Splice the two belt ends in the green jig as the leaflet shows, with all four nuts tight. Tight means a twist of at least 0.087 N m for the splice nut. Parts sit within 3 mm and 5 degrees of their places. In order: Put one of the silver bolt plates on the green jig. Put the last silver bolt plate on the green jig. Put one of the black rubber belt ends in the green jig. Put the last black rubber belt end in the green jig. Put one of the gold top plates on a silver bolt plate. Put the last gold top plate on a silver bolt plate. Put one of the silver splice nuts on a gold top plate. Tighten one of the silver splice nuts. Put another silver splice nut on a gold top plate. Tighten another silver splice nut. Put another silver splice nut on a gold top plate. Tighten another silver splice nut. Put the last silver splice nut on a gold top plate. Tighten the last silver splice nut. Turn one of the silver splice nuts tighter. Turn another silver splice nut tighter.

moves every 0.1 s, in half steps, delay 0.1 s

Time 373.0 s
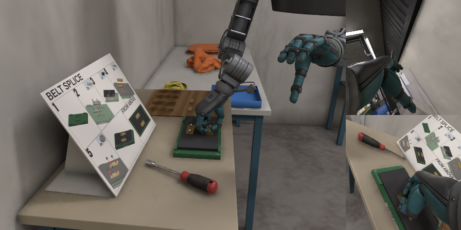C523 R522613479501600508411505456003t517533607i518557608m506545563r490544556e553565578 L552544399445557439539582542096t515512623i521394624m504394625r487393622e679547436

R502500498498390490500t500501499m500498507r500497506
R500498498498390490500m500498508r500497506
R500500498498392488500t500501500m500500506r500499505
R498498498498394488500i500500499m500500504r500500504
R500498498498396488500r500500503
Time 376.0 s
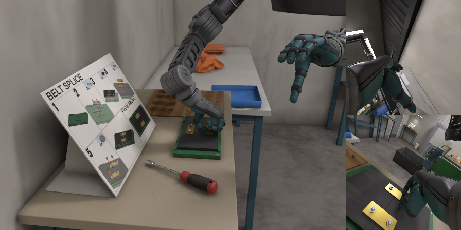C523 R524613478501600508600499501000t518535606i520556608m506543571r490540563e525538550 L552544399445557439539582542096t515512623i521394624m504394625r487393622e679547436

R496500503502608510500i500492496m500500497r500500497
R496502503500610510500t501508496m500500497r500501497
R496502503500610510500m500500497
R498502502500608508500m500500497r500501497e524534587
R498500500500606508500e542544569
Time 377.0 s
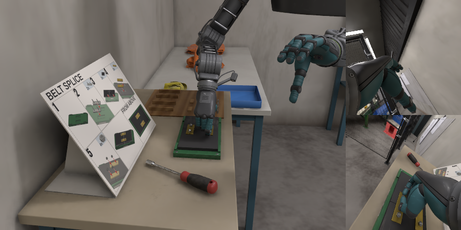C523 R522613479502600508466508406000t517535606i519556608m506544563r490543556e534557589 L552544399445557439539582542096t515512623i521394624m504394625r487393622e679548436

R500502502502612512500
R502502502502612512500e578528433
R502500502502608512500
R502500500504576507500
R502500500503536505500
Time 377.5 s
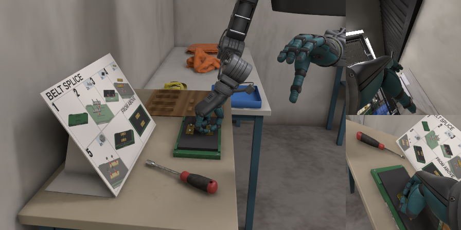C523 R522613480502600508404504472000t517535606i519556608m506544563r490543556e554566577 L552544399445557439539582542096t515512623i521394624m504394625r487393622e679547436

hold
Rt501507496i501493496m500501499r500501500
Rt501505497i501495497
R500500500500496500500t501503499i501497499
R500498498500484498500t500501500i500499500m500499501r500499500
R499496496499464496500t500498500i500502500
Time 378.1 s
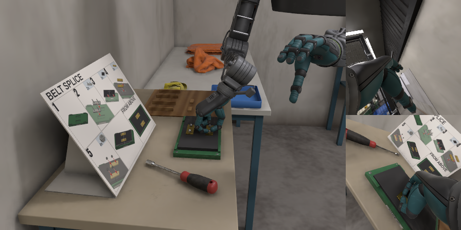C523 R522613480501600509402503479000t517535606i519556608m506545562r490544556e557566573 L552544399445557439539582542096t515512623i521394624m504394625r487393622e679547436

R499496496499430494500t500496501i499504500e451490553
R500498498498404492500t500496500
R498498502498392490500t500499500i499504500m500499503r500499503
R500498500498392490500m500500506r500498506
R500498498498390490500i500501499m500500506r500498508
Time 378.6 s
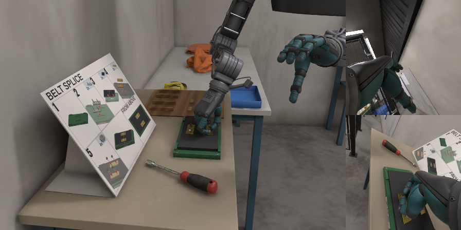C523 R522613479501600509426506433005t517531607i518559609m506544564r490542556e545563585 L552544399445557439539582542096t515512623i521394624m504394625r487393622e679547436

R500500498498392488500t500501500m500500506
R498498498498394488500m500500502r500500504
R500498498498396488500m500500502
R500498498498396490500m500500502
R502500498498394488500
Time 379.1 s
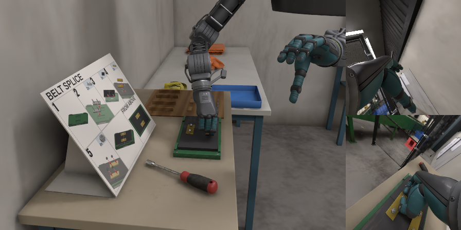C523 R522613479500600508519508402004t518533607i518561608m506543571r490540565e526551586 L552544399445557439539582542096t515512623i521394624m504394625r487393622e679547436

R502500498498392488500m500500502
R502498498500392488500
R502498500500392490500
R504500499500390490500
R504502501500390490500
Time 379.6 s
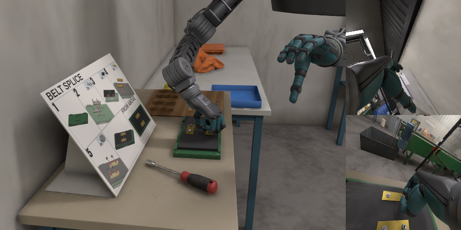C523 R523613478501600507585503448004t518533607i518561608m507543574r490540565e521543566 L552544399445557439539582542096t515512623i521394624m504394625r487393622e679548436

R504500499500398492500
R502500502501436494500
R500498502502474498500
R499500504
hold
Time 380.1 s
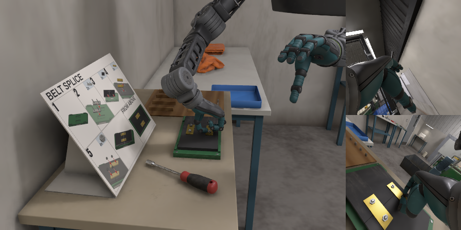C523 R524613478502600507598496520004t518533607i518561608m507543574r490540565e527535544 L552544399445557439539582542096t515512623i521394624m504394625r487393622e679547436

hold
hold
R500502500t500504500i501495500
R500502500500502500500
Rt500504500i500495500
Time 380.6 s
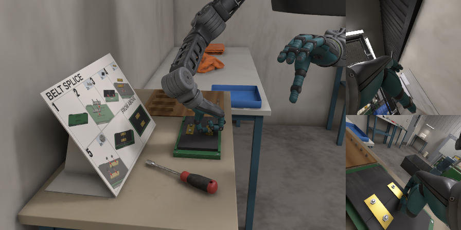C523 R524613479502600508598497521001t518535607i519559608m507543574r490540565e527535544 L552544399445557439539582542096t515512623i521394624m504394625r487393622e679547436

R500502500500504500500t500498500i500495500
Rt500499499i500498499
R500502500500506502500t501502497i501496497m500500498r500500499
R498500500500510502500t501506496i502494495m500500497r500500497
R498500500500522502500t501507497m500500497
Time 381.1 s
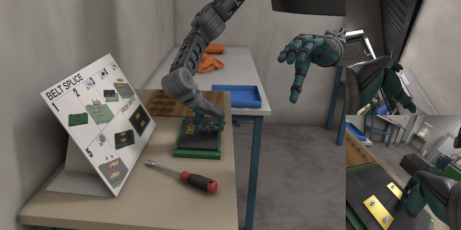C523 R524614479501600508599498517000t518535606i519556608m507543573r490540565e527536545 L552544399445557439539582542096t515512623i521394624m504394625r487393622e679547436

R498500500501554504500t500508497i501492496m500500497r500500497
R498500500502586508500m500500497r500500497e469532600
R496500503502604508500t500507497m500500497
R498500500502610508500m500500497r500501497
R498502500500610508500m500500497r500501497
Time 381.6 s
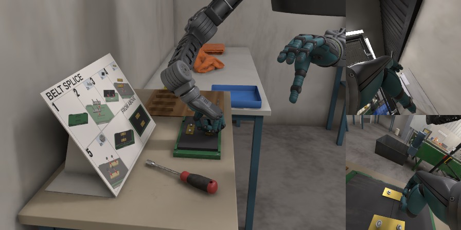C523 R523613478501600509590503457000t517535606i519556608m507543568r490540560e522541561 L552544399445557439539582542096t515512623i521394624m504394625r487393622e679548436

R498502502500610510500
R500502502500608510500m500500497r500501498e522532587
R500500502500606508500e542542569
R500500502500604508500
R500500502500604510500t501508496m500501499r500501499e564550532
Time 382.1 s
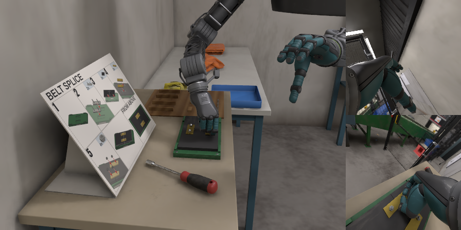C523 R522613479501600508519508402000t517535607i519556608m507543564r490542557e525550585 L552544399445557439539582542096t515512623i521394624m504394625r487393622e679547436

R500500500500606510500
R500500500500608510500
R500500500502610510500
R502500502502610512500e582538449
R502502502502610512500e572526434
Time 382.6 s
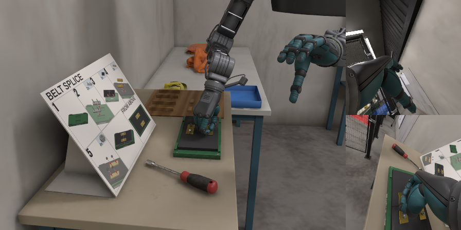C523 R522613480503600508433508426000t517535607i519556608m507544563r490543556e543562587 L552544399445557439539582542096t515512623i521394624m504394625r487393622e679548436

R502500500502608512500
R502500500502578508500
hold
R500500500502508502500
hold
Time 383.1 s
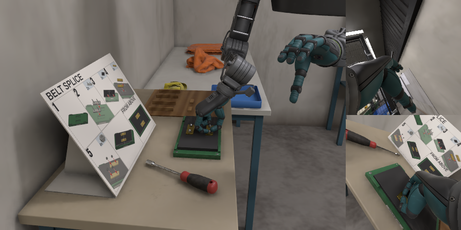C523 R522614480502600508402504479000t517535606i519556608m507544563r490543556e557566573 L552544399445557439539582542096t515512623i521394624m504394625r487393622e679548436

hold
Rt501505498i501495497
R502498500t500501500i500499500
R502498500500498500500t500498500i500502500
R502496500500492500500t500496501i499504500
R500498500500472498500t500496500
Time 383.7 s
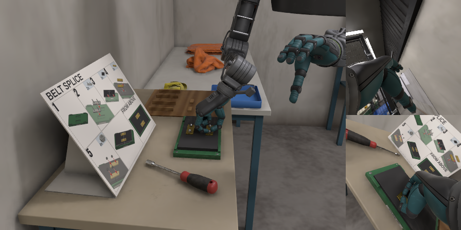C523 R522613480502600508402504478001t517535606i518557609m507544563r490543556e557566573 L552544399445557439539582542096t515512623i521394624m504394625r487393622e679548436

R498500498499434494500t500499500i499504500m500499504r500499504e451490553
R498500498498402492500m500500506r500499505
R496498501498386490500m500500506r500499505
R500498498498382488500i500500499m500500506r500499505
R500498498498384488500m500500505r500499504
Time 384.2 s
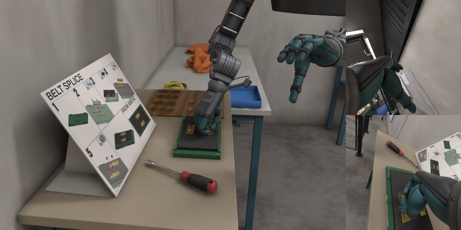C523 R522613480501600509431507428005t517533607i518561609m507544568r490542561e545563585 L552544399445557439539582542096t515512623i521394624m504394625r487393622e679547436

R500498498498388488500m500500502r500499504
R500498498498392488500m499500502
R499498496496396489500
R499498496496396489500e447454451
R502498498498396488500m500500501
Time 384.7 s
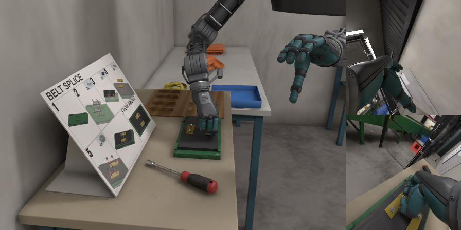C523 R522613479500600509520508402005t517533607i518561608m506543573r490541566e526550586 L552544399445557439539582542096t515512623i521394624m504394625r487393622e679547436

R502498498500394490500
R504500497500388488500
R504500497498382488500e498458378
R502498500498382488500
R502500500500382490500
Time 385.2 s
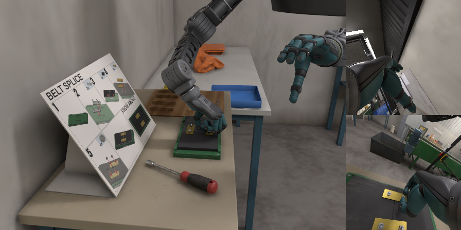C523 R523613478501600507595501469005t517533607i518561608m506543574r490541566e521542564 L552544399445557439539582542096t515512623i521394624m504394625r487393622e679548436

R506502501502382489500e547446358
R504500501500408492500
R498496500501454496500
R499498504502486500500
hold
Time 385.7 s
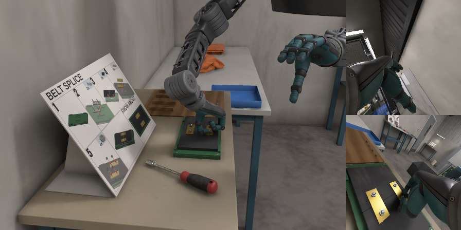C523 R524614479502600507592495539005t517533607i518561608m506543574r490541566e529532538 L552544399445557439539582542096t515512623i521394624m504394625r487393622e679548436

hold
R498502498t501505500i501495500
hold
R498502500t500504500i500495500
Rt500497500i500495500
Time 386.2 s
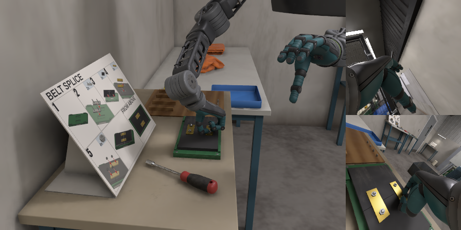C523 R524614479502600508592495540000t518536607i519557608m506543574r490541566e529531537 L552544399445557439539582542096t515512623i521394624m504394625r487393622e679548436

Rt500500498i500497498
Rt501506495i502492495m500500498r500500498
Rt501504497i501496497m500500497r500500497
R498500500t501506497i501494497m500500497
Rm500500497r500500497
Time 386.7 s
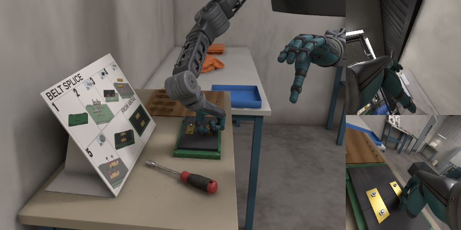C523 R524614479502600508592495540000t518535606i519556607m506543571r490541563e529531537 L552544399445557439539582542096t515512623i521394624m504394625r487393622e679548436

Rt500507497i501493497
Rt501508496m500500498
Ri502492496r500501499
hold
Rt501510495i502491495m500500499
Rt501511495i501490494r500500499
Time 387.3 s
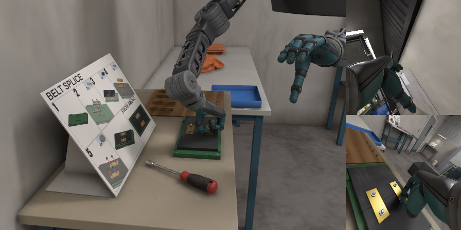C523 R524614479502600508592495540000t518535606i520555608m506543569r490541561e529531537 L552544399445557439539582542096t515512623i521394624m504394625r487393622e679548436

hold
Rt501511494i500488493m500501499
R498500500500508502500e491494506
R498500500500522502500t502513493i501487492m500500498r500500499e480498520
R500500500500532502500
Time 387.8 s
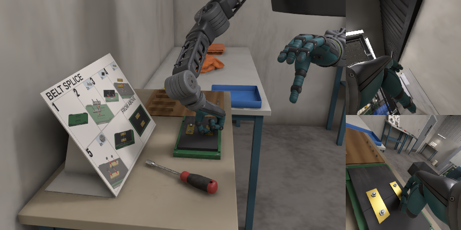C523 R524614479501600508592496538000t517535606i519556608m506544567r490541560e529531538 L552544399445557439539582542096t515512623i521394624m504394625r487393622e679548436

R500502500500536502500
R500502500500536502500t503515492i503485491r500501499
R498502498500536502500
R498502500498536502500t503516491i503485490m500501499r500501499
R498502500499536504500t503517490i503484489
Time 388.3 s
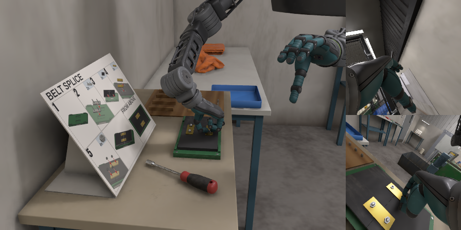C523 R524613478501600508599498510000t517535607i519556608m506544566r490542558e523533546 L552544399445557439539582542096t515512623i521394624m504394625r487393622e679548436

R498502500501536504500
R498502500500538502500t503517489i503483488m500500499r500500499
R498502500500538502500e484506542
R498502500500536502500t504519488i504482487m500500499r500500499
R498502500501536504500
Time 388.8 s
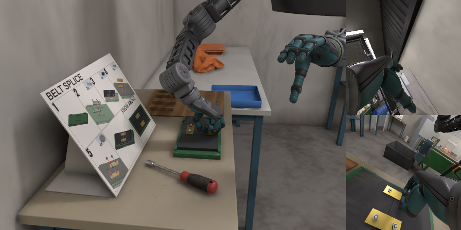C523 R523613478501600508598500482000t517535607i519556608m506545565r490543557e519536557 L552544399445557439539582542096t515512623i521394624m504394625r487393622e679548436

R498502500501536504500
R498502500501540504500
R498502500498544502500
R498502500499548504500
R498502502501550504500t503520487m500500499r500501499
